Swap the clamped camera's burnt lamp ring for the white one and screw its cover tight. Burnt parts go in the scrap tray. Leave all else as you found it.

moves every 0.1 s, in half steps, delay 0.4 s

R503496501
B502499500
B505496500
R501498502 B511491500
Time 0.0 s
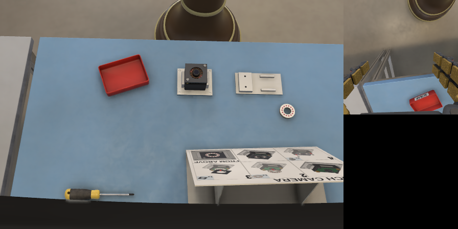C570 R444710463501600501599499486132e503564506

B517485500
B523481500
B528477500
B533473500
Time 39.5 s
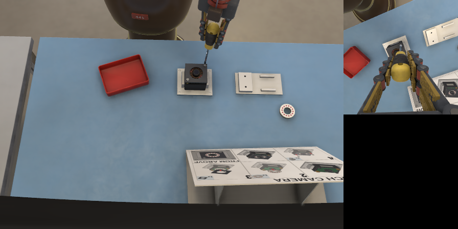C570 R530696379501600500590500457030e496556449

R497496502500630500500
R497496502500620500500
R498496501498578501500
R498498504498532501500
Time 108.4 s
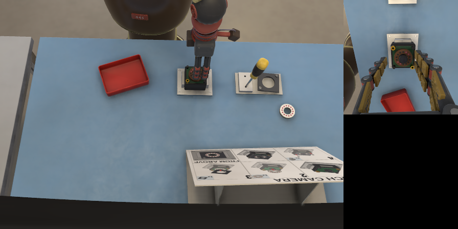C570 R524729375502600500501500400063e503571428

R498510501
R497524499
R497530502
R497524502
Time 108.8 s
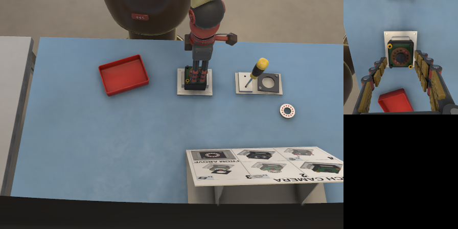C570 R523730374501600499502499400063e503573426

R498514504
hold
hold
R498496504500500500479
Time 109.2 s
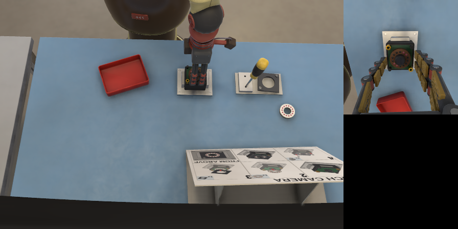C570 R523735374501600499502499400063e504576423

R499496503
hold
R498496501
hold
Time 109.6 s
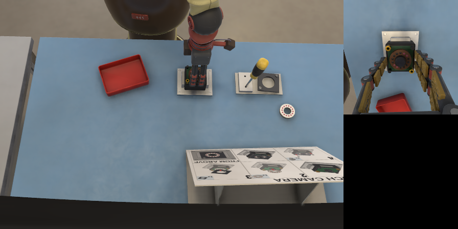C570 R523737374501600499501499400063e504577422

hold
hold
hold
hold
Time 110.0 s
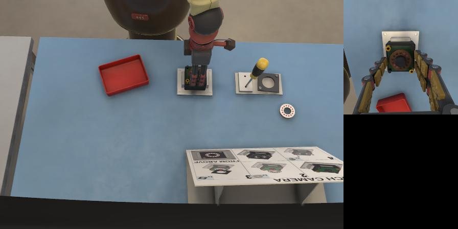C570 R523737374501600499502499400058e504577422

R498496501500500500493
hold
R499496503499500498504
hold
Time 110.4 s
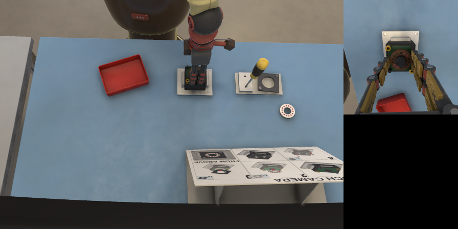C570 R523737374501600499502499400048e504577422

hold
hold
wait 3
R498480501
R497462502500498500500
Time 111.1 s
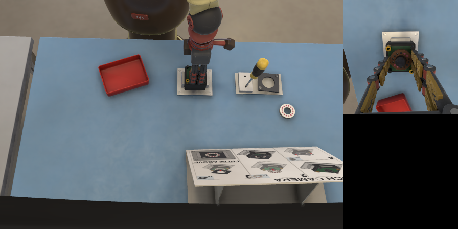C570 R523737374502600499502499400048e504577422

R486452504500488500500
R471458506500474500500
R445476509501452502500
R423494511501434502500
R409508512501422502500
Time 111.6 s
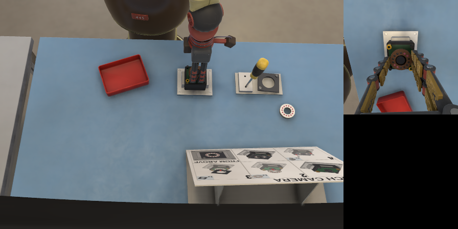C570 R523732374502600499503499400048e503575424

R408510513498418501500
R408512513498414501500
R408512513499414503500
R406514514499414503500
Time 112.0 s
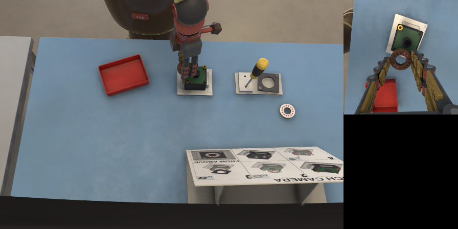C570 R511729375502600500538499407048e497571427

R407514511499416503500
R405514512499416503500
R405514512499416503500
R412514512498420501500
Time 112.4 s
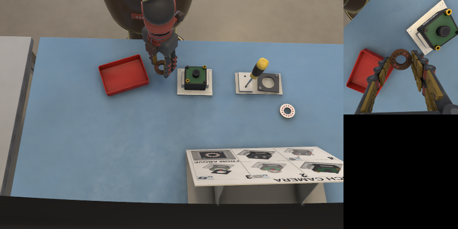C570 R493732377502600500583499444048e489571427

R423512511498430501500
R444512507499448503500
R465512507499466503500
R484508505499484503500
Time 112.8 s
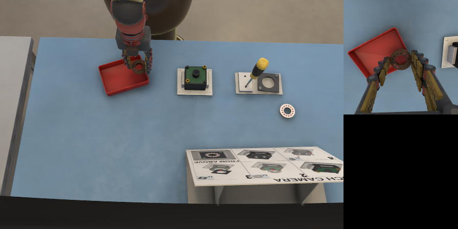C570 R475735378502600501600498499048e479572426

R495502503
hold
hold
hold
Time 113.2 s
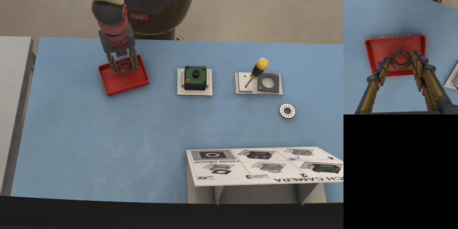C570 R465738379501600501595498532048e472574424

R495514496
R491530493
R490544492
R492544491
R494534497
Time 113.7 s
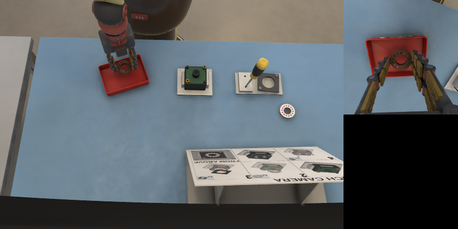C570 R465739379501600501595499532048e472574424

R497522502498500501515
R498506501498500501514
R499500503
hold
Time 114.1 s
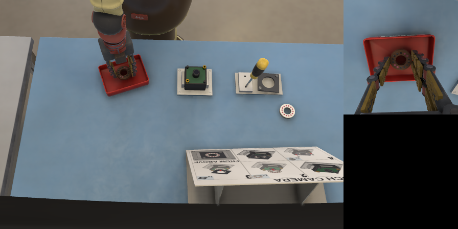C570 R463747377501600501595499532048e470581417

hold
hold
hold
hold
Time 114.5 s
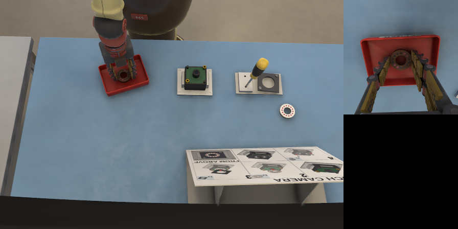C570 R463750377500600501595499532048e470583415

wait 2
R499476503
R504454502
R523436496499500498500
R551434491501500497513
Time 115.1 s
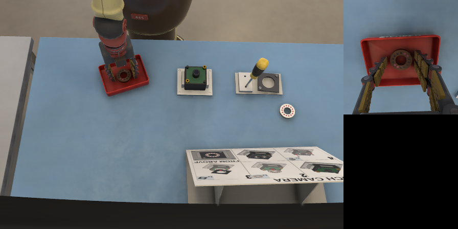C570 R463750377500600501595499532062e470583415

R579440481502502499500
R599448475
R610458470500504500500
R612462466
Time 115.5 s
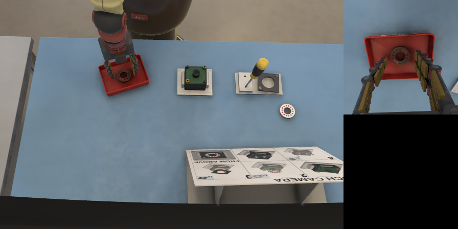C570 R465743377501600500595499532062e472578420

R611470467501504497500
R611474465501504497500
R612482462501504497500
R616486457
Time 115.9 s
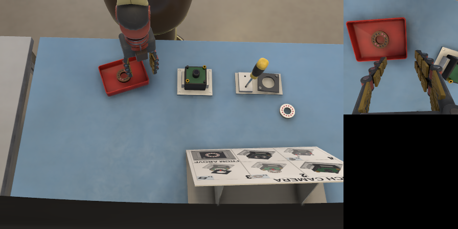C570 R483732372500600501595500530066e482572424

R614494454501502497500
R613500452501504497500
R612504453
R614506456498504497500
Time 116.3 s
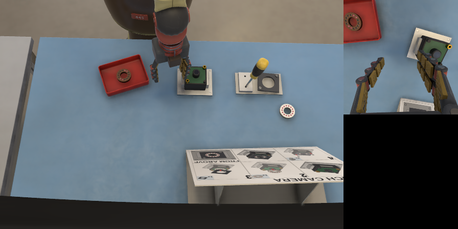C570 R505727364500600501596500528075e493572423

R616506464498504497500
R617508473499504498500
R619508477
R619510481499502498500
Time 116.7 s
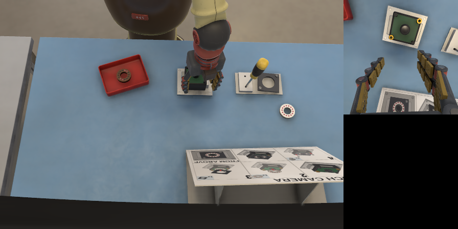C570 R528728354500600502597500526075e505577417

R620508487498504497500
R621506494
R620504499499504498500
R618506503501504497500
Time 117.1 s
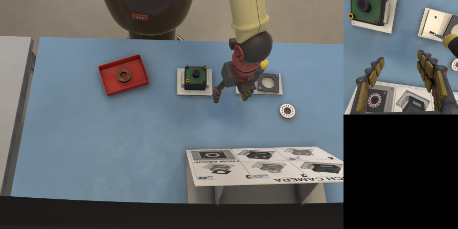C570 R551729347500600501597500523075e517584412

R611508504
R603508505499502498500
R580504506499502498500
R554500505
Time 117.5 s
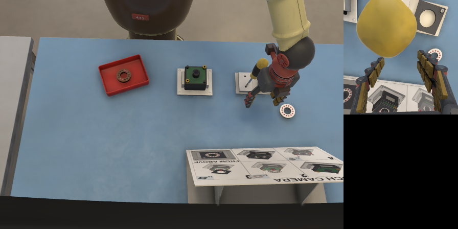C570 R576731345500600501598500521075e530592410

R525498504
hold
hold
hold
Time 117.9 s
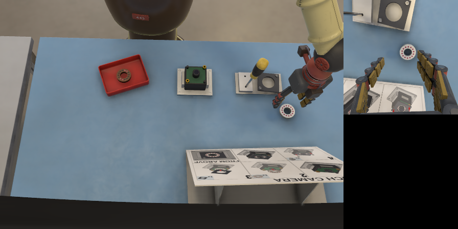C570 R596733345500600501598500519075e542600410

hold
R499518503
R499540503500500500491
R498560504
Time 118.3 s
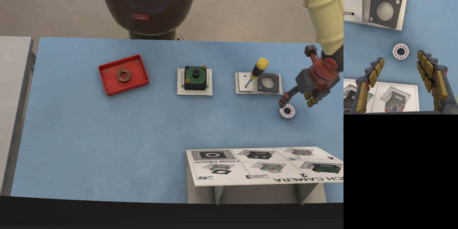C570 R600734345501600501598499519075e543602410

R498562501
R497556502
R497542502
R498520504
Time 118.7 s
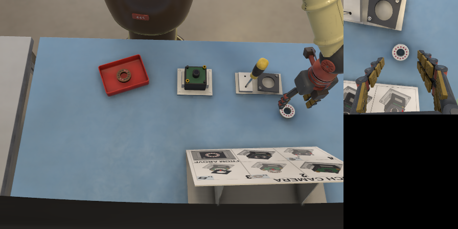C570 R600738345501600501598499519075e544604409

R499504503
hold
R498496501499500498476
R498496501
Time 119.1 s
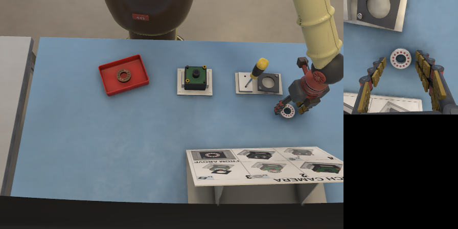C570 R600750345500600502598499519066e546612406

hold
hold
hold
hold
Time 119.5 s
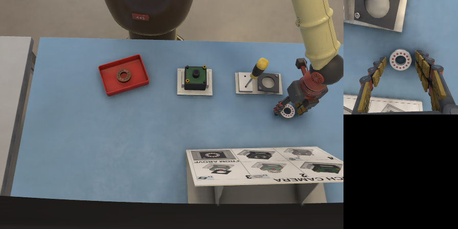C570 R600751345501600501598499519066e546612406

hold
hold
R498496504500500500493
hold
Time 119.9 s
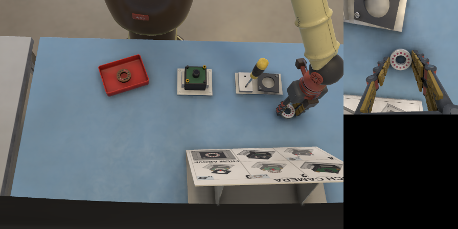C570 R600751345501600501598499519048e546612406

hold
R498496501500500500504
hold
hold
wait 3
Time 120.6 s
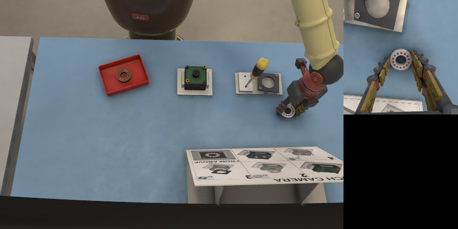C570 R600751345501600501598499519048e546612406

R492474502498504501500
R483454503499510503500
R453436500498528501500
R421438500501548502500
R397438498500562500500
R388442503503568501500
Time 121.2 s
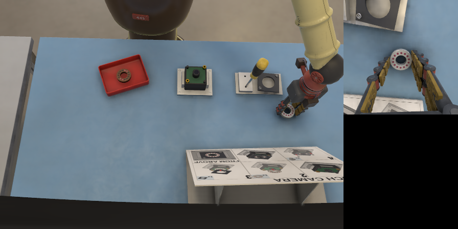C570 R599748345501600501599499517048e546612406

R386452511501570502500
R384462524501572502500
R384474540501572502500
R386480555501570502500
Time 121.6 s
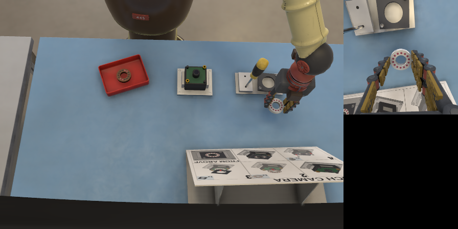C570 R583737345501600500599499483048e537599409

R389482563501570502500
R390482562501570502500
R390480562501570502500
R390482562501568502500
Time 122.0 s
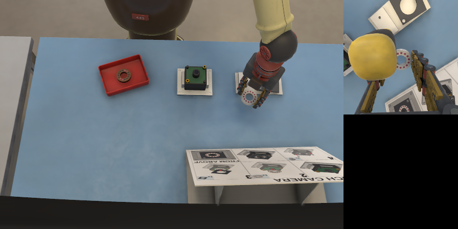C570 R560730351502600500579499438048e524586413

R397488558501564502500
R409496551503558501500
R438512536501540502500
R466522520501522502500
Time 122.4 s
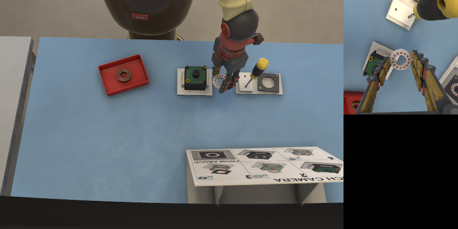C570 R538727364501600499541499409048e512576421

R489520509
R497506502501502502500
hold
hold
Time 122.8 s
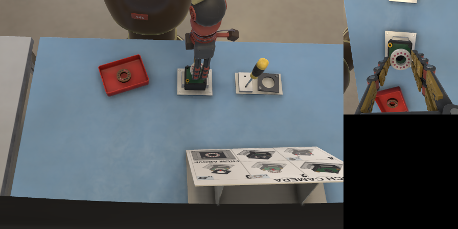C570 R523728374501600499508499400048e502571427

R498496504
R499500503500502500500
R499504503499504498500
R502508503497504499500
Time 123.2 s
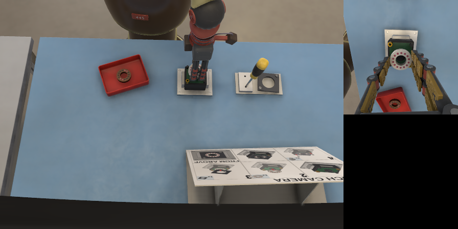C570 R522730374500600500506500400048e503572426

R500508504
R499506503500502500500
R499506503
R498508501
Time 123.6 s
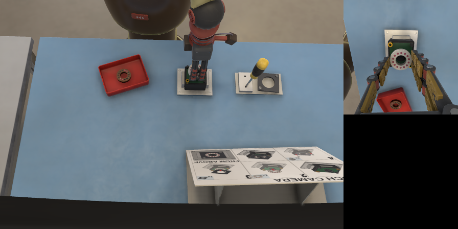C570 R522731374501600500504500400048e503573425

R498508501
R499508503
R499508503
R499508503
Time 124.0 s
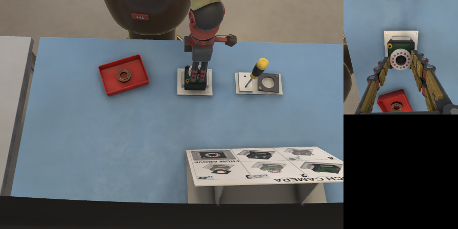C570 R523733375500600499503499400048e504574424

R498508501
R497508502
R498508504
R499504503
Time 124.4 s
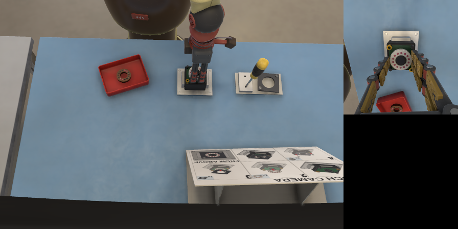C570 R523735374500600499503499400048e504575423

R499496503
hold
hold
hold
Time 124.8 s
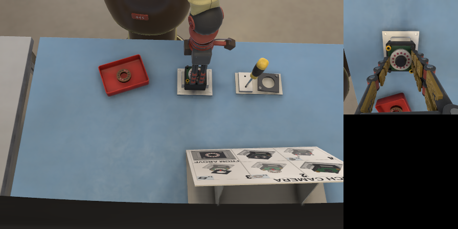C570 R523737374501600499503499400048e505577422

hold
hold
R497496502500500500514
R498498501500500500513
R499498503
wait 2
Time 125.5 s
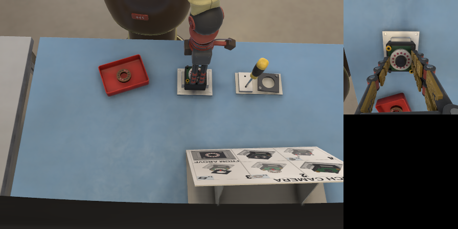C570 R523737374501600499503499400048e505577422

hold
hold
R497484502
R498466504498500501524
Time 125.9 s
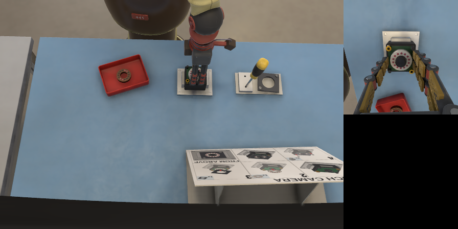C570 R523737374500600500503499400059e505577422

R510454517
R530456540500502500500
R553468562
R571482574500504500500
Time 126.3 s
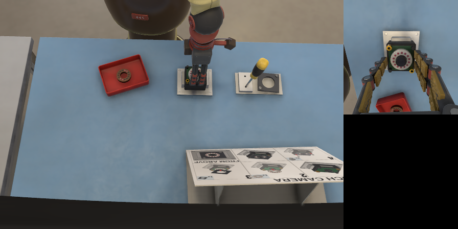C570 R523735374500600499503499400061e505576422

R586494572500504500500
R598498563502506499500
R606502549
R612506536501504497500
